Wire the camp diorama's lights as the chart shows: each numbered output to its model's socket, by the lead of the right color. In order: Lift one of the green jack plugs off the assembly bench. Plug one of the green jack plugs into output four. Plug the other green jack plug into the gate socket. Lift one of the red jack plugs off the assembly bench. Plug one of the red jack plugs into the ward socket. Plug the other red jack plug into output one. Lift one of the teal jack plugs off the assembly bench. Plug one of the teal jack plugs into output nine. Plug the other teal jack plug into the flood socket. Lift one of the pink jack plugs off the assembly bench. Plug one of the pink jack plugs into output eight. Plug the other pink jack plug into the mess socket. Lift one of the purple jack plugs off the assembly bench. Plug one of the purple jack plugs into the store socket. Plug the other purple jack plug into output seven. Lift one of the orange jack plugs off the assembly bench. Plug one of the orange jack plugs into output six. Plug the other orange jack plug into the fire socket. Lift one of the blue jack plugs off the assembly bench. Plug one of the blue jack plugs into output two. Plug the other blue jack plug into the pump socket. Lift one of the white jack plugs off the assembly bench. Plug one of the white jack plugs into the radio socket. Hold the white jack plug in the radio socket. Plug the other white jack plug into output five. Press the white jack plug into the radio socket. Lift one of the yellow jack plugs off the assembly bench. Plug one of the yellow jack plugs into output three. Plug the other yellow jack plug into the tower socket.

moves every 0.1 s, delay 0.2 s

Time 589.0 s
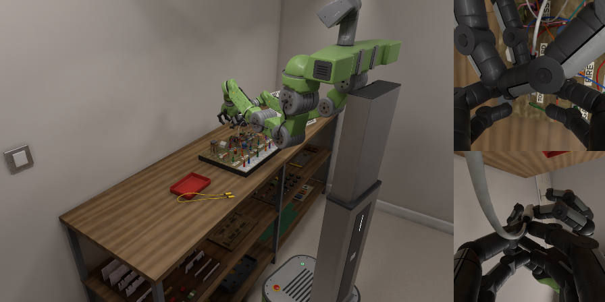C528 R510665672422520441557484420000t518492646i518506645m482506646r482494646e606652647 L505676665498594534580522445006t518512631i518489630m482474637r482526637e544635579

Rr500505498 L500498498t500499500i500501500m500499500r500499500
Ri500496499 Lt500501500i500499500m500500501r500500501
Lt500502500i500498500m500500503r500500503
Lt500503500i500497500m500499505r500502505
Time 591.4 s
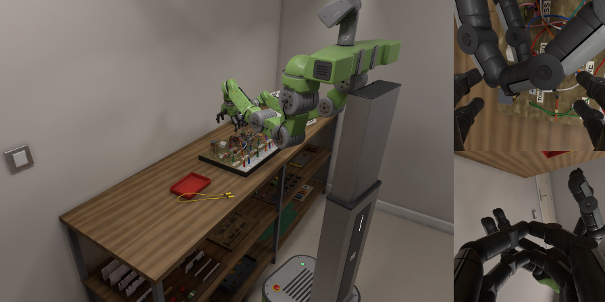C528 R510665672422520441557484420000t518494646i518505645m482506646r482494646e606652647 L504675665498594534580522445099t519558647i518442647m482439647r482561647e544635578

hold
hold
L501498498
L500496496
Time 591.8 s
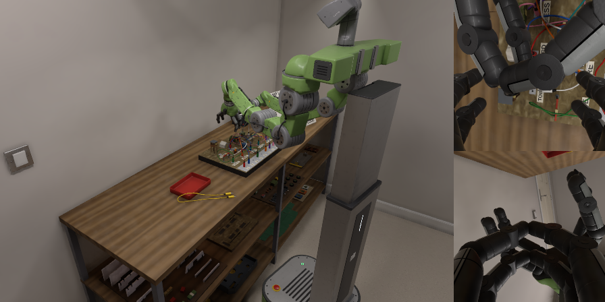C528 R510665672422520441557484420000t518494646i518505645m482506646r482494646e606652647 L504675665498594534580522445099t519558647i518442647m482441647r482558647e544635578

L498493493
L497490490
L497487488
L497483485
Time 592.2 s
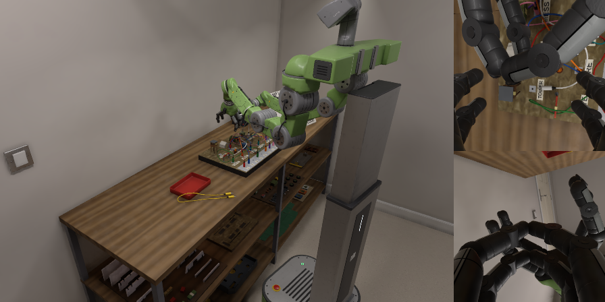C528 R510665672422520441557484420000t518494646i518505645m482506646r482494646e606652647 L504673663498594534580522445099t519558647i518442647m482441647r482558647e544635578

L495475480
R509499502501503496500 L493477476500503503500
R524499508502509488500 L489487475501510507500
R531500509503514482500 L489498474501515511500
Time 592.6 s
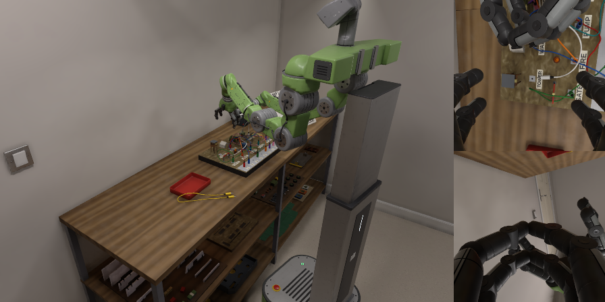C528 R511665672422520441557484419000t518494646i518505645m482506646r482494646e606652647 L502665657497594535580523445099t519558647i518442647m482441647r482558647e544633574

R528502504503515481500 L489505474500518514500
R522505499503514481500 L491508476499519515500
R517508497504514481500 L493509478499520514500
R514510495504516481500 L497507480498520514500
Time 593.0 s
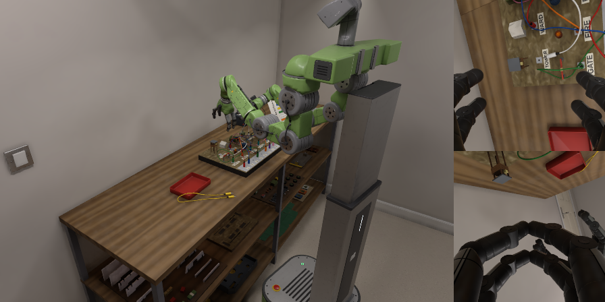C528 R522667675420543458535476409000t518494646i518505645m482506646r482494646e614657641 L497665646489592537560536429099t519558647i518442647m482441647r482558647e546637567

R513511493504517482500 L499506482497520514500
R513511491504517483500 L503504483497520513500
R513512490504518484500 L506503484496521513500
R513513489504519486500 L508503486496521513500
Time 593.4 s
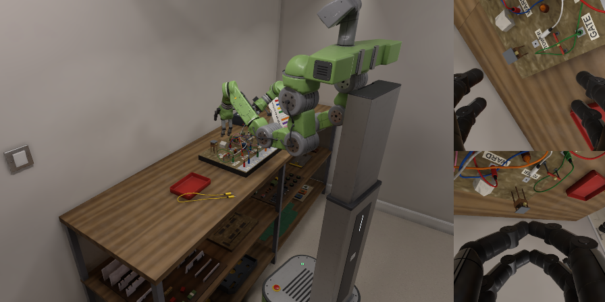C528 R528672674427566480505476403000t518494646i518505645m482506646r482494646e618660632 L495668638482590539527543414099t519558647i518442647m482441647r482558647e549644560

R514514487505520487500 L510503489495521512500
R518516486506521488500 L511503490495520512500
R522520484506521490500 L512502491495520512500
R527524482506521492500 L513502491495521512500
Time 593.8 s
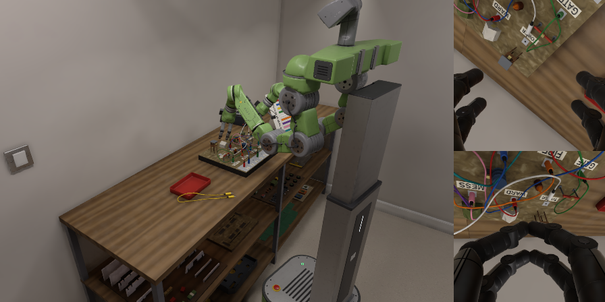C528 R535678670440580505472485405000t518494646i518505645m482506646r482494646e621663622 L499669633477589540491539408099t519558647i518442647m482441647r482558647e554649554

R534529481507520493500 L514503492495521512500
R531534484506515496500 L514504492496521512500
R520540490503508498500e519505486 L514504492496521512500e509514489
R509537496 L514505491495520512500
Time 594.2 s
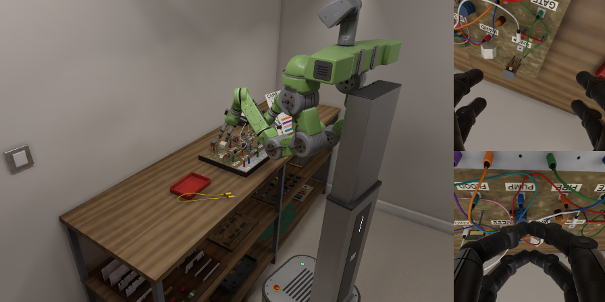C528 R547690663454584529444498417000t518494646i518505645m482506646r482494646e632668608 L504670629474587541457528414099t519558647i518442647m482441647r482558647e559653549

R504528499 L513506492496520513500
R501516500 L511507490496520513500
R501507499 L510506488497519514500
L508504489498515512500
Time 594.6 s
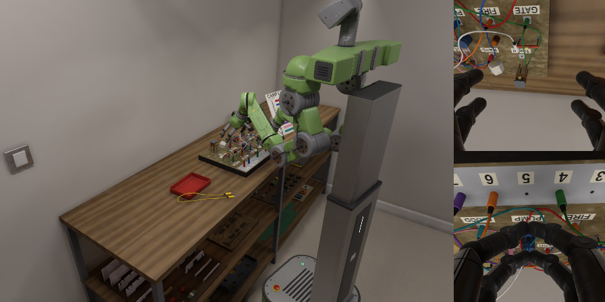C528 R551704662457584532441500420000t518494646i518505645m482506646r482494646e641671602 L509673626471585545429512431099t519558647i518442647m482441647r482558647e563659544

hold
L501500498
hold
hold
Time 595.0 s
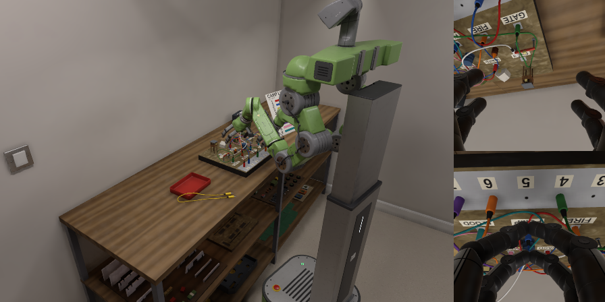C528 R551705662456584532441500419000t518494646i518505645m482506646r482494646e641671602 L512674622468582548417500444099t519558647i518442647m482441647r482558647e568662537

hold
hold
L502499499
hold
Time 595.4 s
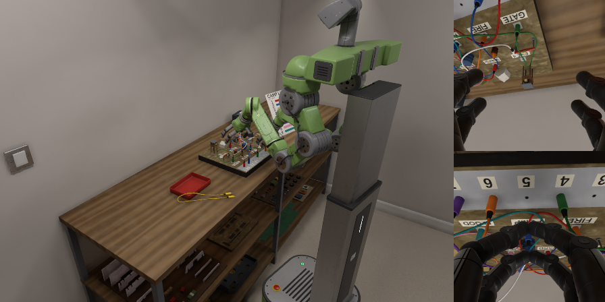C528 R551705662456584532441500419000t518494646i518505645m482506646r482494646e641671602 L511674623468582547417500444099t519558647i518442647m482441647r482558647e568662537

hold
hold
R500485500m500489495e499491501 Le502495498
R500471501t500502498i500496497m500495497r500505497e496490503 L501500499
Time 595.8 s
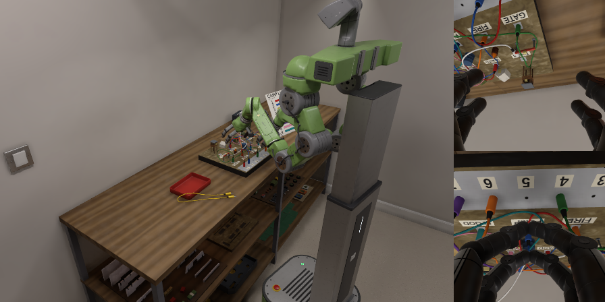C528 R551705662456584532441500419000t518494646i518505645m482506646r482494646e641671602 L512674623468582547417500444099t519558647i518442647m482441647r482558647e568662537

R499466508502501503500t500492500i500508500m500507500r500493500
R498469519503503505500t500485501i500516502m500515501r500485501
R495472533503504505500t500486501i500516502m500515501r500485501
R491478544502504504500
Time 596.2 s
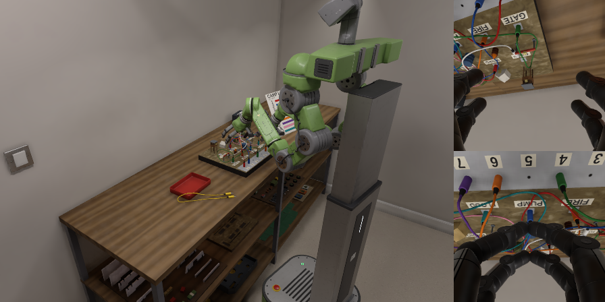C528 R551694665454582534440499420001t518490645i518508645m482508645r482492645e640668603 L512674623468582547417500444099t519558647i518442647m482441647r482558647e568661536

R490482550501503502500
R490483551501502500500
R491486552501501499500r500499500
R493491552500499498500
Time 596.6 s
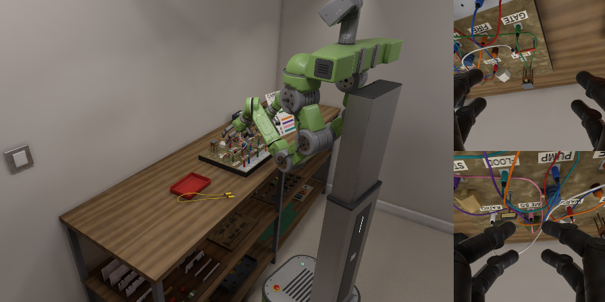C528 R546685684453580538436498423027t518478646i518522647m482521646r482479647e630666612 L512674623468582547417500444099t519558647i518442647m482441647r482558647e568661536

R493500551499498498500
R493510547499496498500
R494522538500496499500
R495529527501497500500
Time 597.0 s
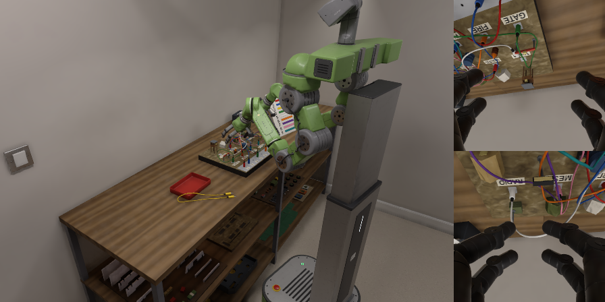C528 R543683706454581536438499422028t518478646i518522647m482522646r482478647e619660628 L512674623468582547417500444099t519558647i518442647m482441647r482558647e568661536

R497531513502498500500
R499530502
R501529498501500500500
R501526497
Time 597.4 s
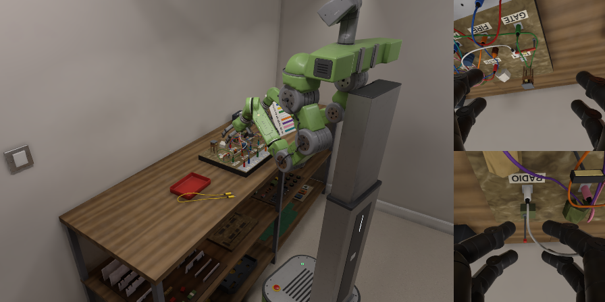C528 R540695717453582534441500419028t518478646i518522647m482522646r482478647e615658636 L512674623468582547417500444099t519558647i518442647m482441647r482558647e568661536

R501517498
hold
hold
hold
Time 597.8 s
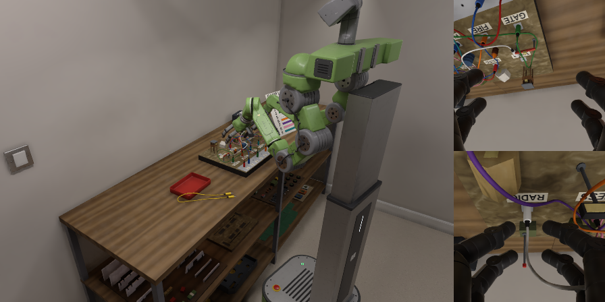C528 R541704716453582534441500419028t518478646i518522647m482522646r482478647e616661634 L512674623468582547417500444099t519558647i518442647m482441647r482558647e568661536

hold
hold
hold
hold
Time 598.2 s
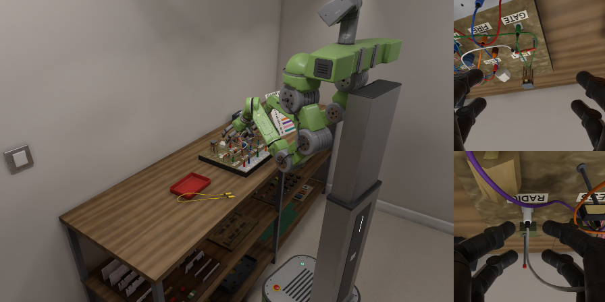C528 R541704716453582534441500419028t518478646i518522647m482522646r482478647e616661634 L512674623468582547417500444099t519558647i518442647m482441647r482558647e568661536

hold
hold
hold
hold
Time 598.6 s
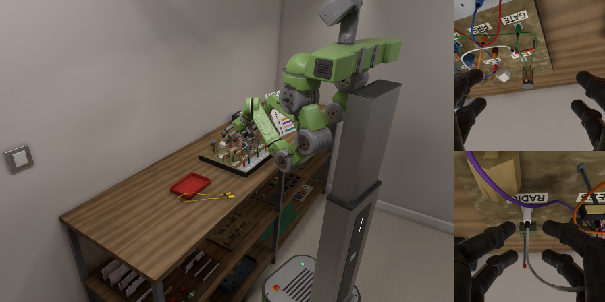C528 R541704716453582534441500419028t518478646i518522647m482522646r482478647e616661634 L512674623468582547417500444099t519558647i518442647m482441647r482558647e568661536

hold
hold
hold
hold
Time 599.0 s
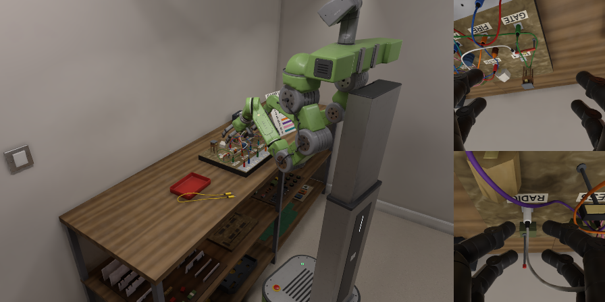C528 R541704716453582534441500419028t518478646i518522647m482522646r482478647e616661634 L512674623468582547417500444099t519558647i518442647m482441647r482558647e568661536

hold
hold
hold
hold
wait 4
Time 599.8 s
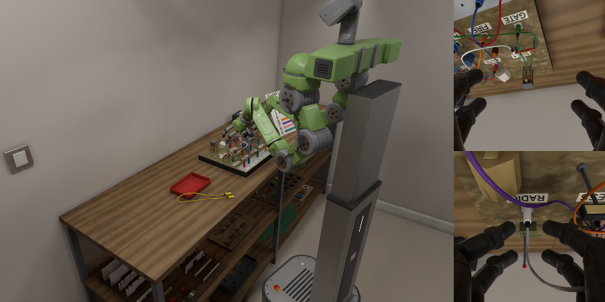C528 R541704716453582534441500419028t518478646i518522647m482522646r482478647e616661634 L512674623468582547417500444099t519558647i518442647m482441647r482558647e568661536

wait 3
R500500500i500499500r500501500
R498506502t500502499i500496499m500497499r500503499
R495512504t500507498i500489497m500489497r500511497
R493514505t500502499i500497499m500497499r500503499
R493514506t500506498i500491497m500491497r500510497
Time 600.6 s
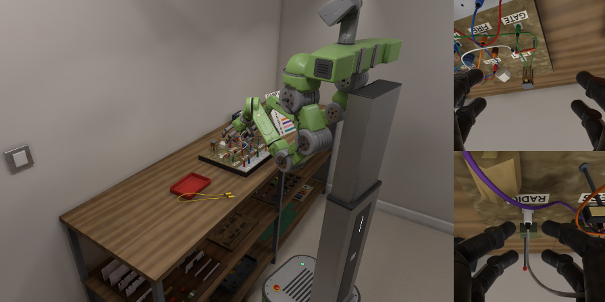C528 R540706717453582534441500419025t518479646i518520646m482521646r482480646e616661635 L512674623468582547417500444099t519558647i518442647m482441647r482558647e568661536

R493513506t500497502i500505502m500505502r500495502
R493510505
R492507505500500500500
R493504504
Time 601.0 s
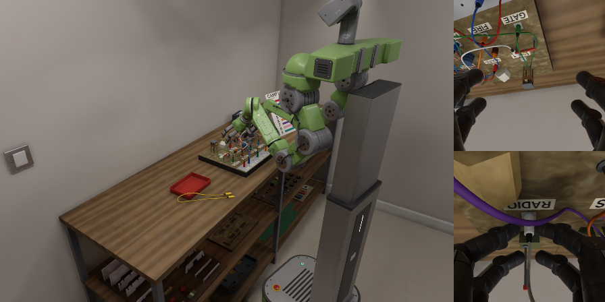C528 R536713720453582534441500419017t518482646i518515645m482516645r482485645e613660638 L512674623468582547417500444099t519558647i518442647m482441647r482558647e568661536

R496501502i500501500
hold
hold
hold
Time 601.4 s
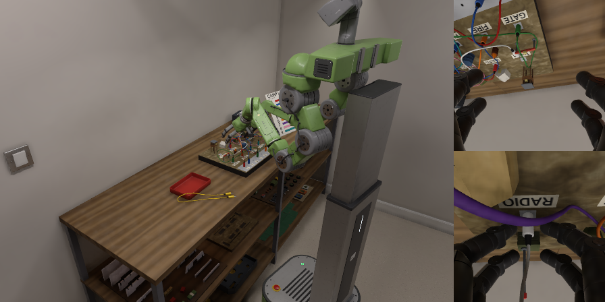C528 R534714722453582534441500419024t518480647i518520647m482520647r482480647e611658640 L512674623468582547417500444099t519558647i518442647m482441647r482558647e568661536

hold
hold
hold
hold
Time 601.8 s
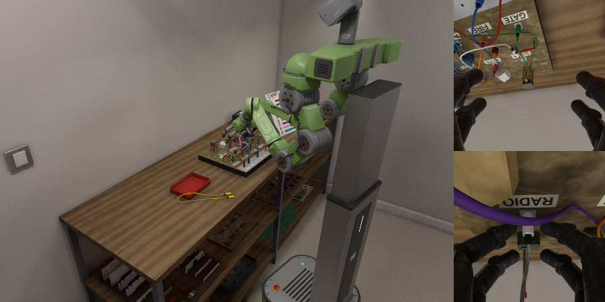C528 R534714722453582534441500419024t518480647i518520647m482520647r482480647e611658640 L512674623468582547417500444099t519558647i518442647m482441647r482558647e568661536

hold
hold
hold
hold
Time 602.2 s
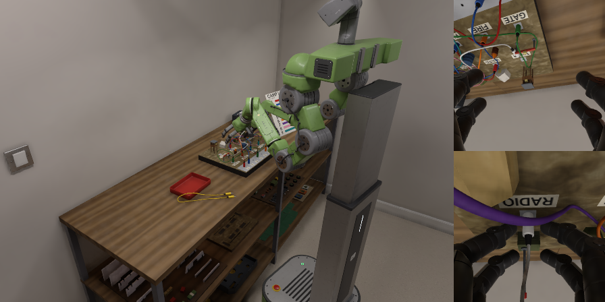C528 R534714722454582534441500419024t518480647i518520647m482520647r482480647e611658640 L512674623468582547417500444099t519558647i518442647m482441647r482558647e568661536

hold
hold
Rt500504500i500497500m500497500r500503500
Rt500506500i500495500m500495500r500505500
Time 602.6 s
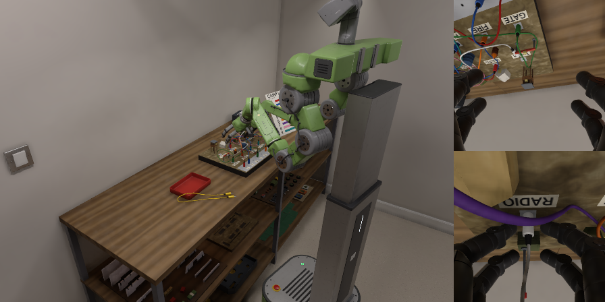C528 R534714722453582534441500419024t518480647i518520647m482520647r482480647e611658640 L512674623468582547417500444099t519558647i518442647m482441647r482558647e568661536

Rt500506500i500495500m500495500r500505500
Rt500506500i500495500m500495500r500505500
Rt500506500i500495500m500495500r500505500
Rt500501500i500495500m500495500r500505500
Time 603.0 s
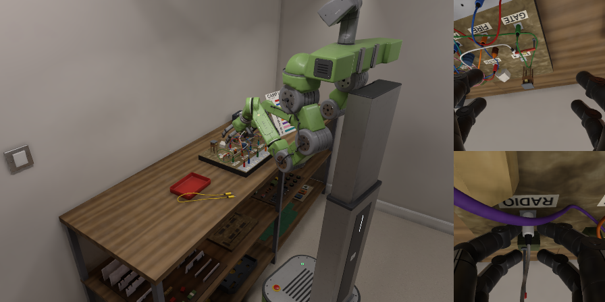C528 R534714722454582534441500419014t518486647i518515647m482516647r482485647e611658640 L512674623468582547417500444099t519558647i518442647m482441647r482558647e568661536

Rt500500499i500495500m500495500r500506500
Ri500499500m500495500r500506500
Rm500495500r500506500
Rm500495500r500506500
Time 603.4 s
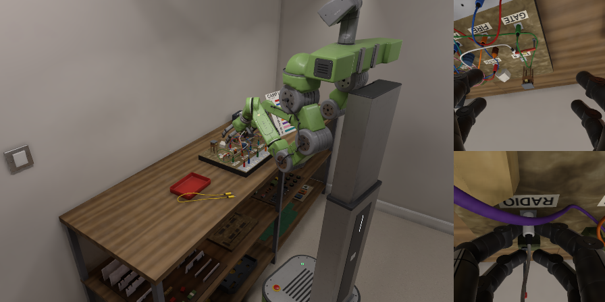C528 R534714722453582534441500419009t518486647i518512647m482510647r482490647e611658640 L512674623468582547417500444099t519558647i518442647m482441647r482558647e568661536

Rm500494500r500506500
Rm500494499r500506499
Ri500498499r500504498
Rt500510496i500484493m500484492r500517491
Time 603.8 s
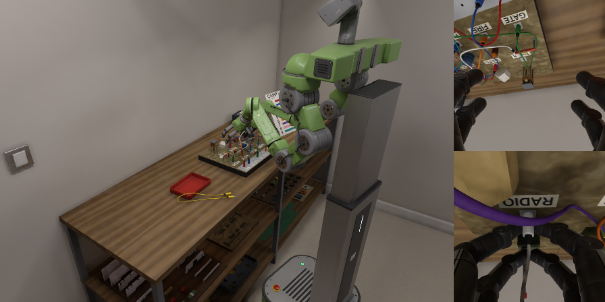C528 R534714722454582534441500419010t518486647i518512647m482507648r482494648e611658640 L512674623468582547417500444099t519558647i518442647m482441647r482558647e568661536

Rt500519491i500472485m500472483r500529482
Rt500525486i500465478m500464474r500537474
Rt500524487
Rm500465476
Rm500484490r500517489
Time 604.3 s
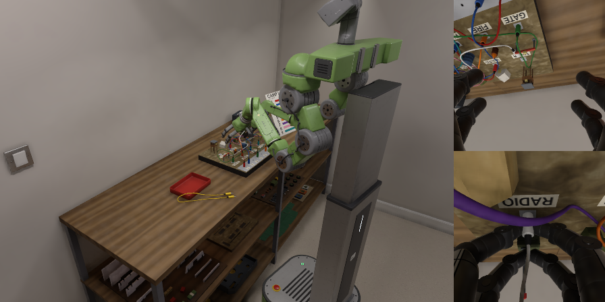C528 R534714722453582534441500419005t518488646i518510646m482505647r482496647e611658640 L512674623468582547417500444099t519558647i518442647m482441647r482558647e568661536

Rm500506499r500494499
hold
Rm500506499r500494499
Rm500507500r500494499
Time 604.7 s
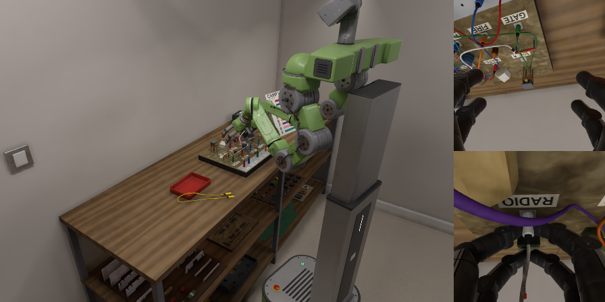C528 R534714722453582534441500419005t518489646i518510646m482508646r482494646e611658640 L512674623468582547417500444099t519558647i518442647m482441647r482558647e568661536

Rm500508500r500493500
Rm500509501r500492501
hold
hold
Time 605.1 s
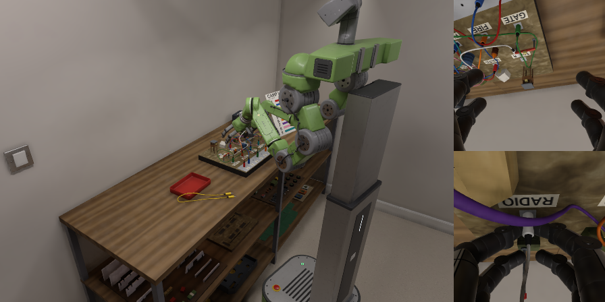C528 R534714722453582534441500419005t518489646i518510646m482516646r482487645e611658640 L512674623468582547417500444099t519558647i518442647m482441647r482558647e568661536

hold
hold
hold
R502496499
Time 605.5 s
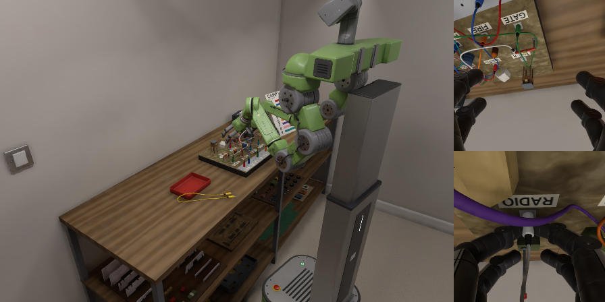C528 R534714722453582534441500419005t518489646i518510646m482520646r482482646e611658640 L512674623468582547417500444099t519558647i518442647m482441647r482558647e568661536

R502494499
R501492499500501500500
R501489499
R501487499
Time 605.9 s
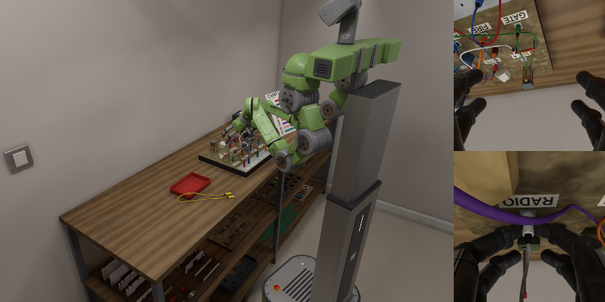C528 R534714722454582534441500419005t518489646i518510646m482521646r482482646e611658640 L512674623468582547417500444099t519558647i518442647m482441647r482558647e568661536

R501486499
R501486499
R502492498
hold
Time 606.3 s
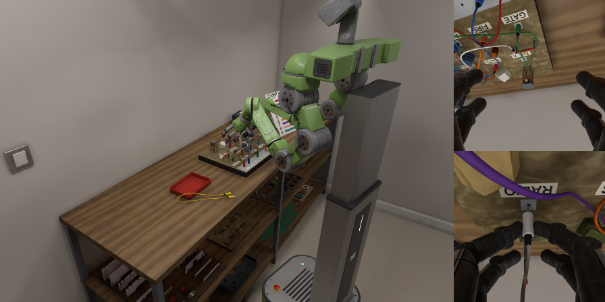C528 R534710722453581535440500420004t519489646i518510646m482521646r482482646e611658640 L512674623468582547417500444099t519558647i518442647m482441647r482558647e568661536

hold
hold
hold
hold
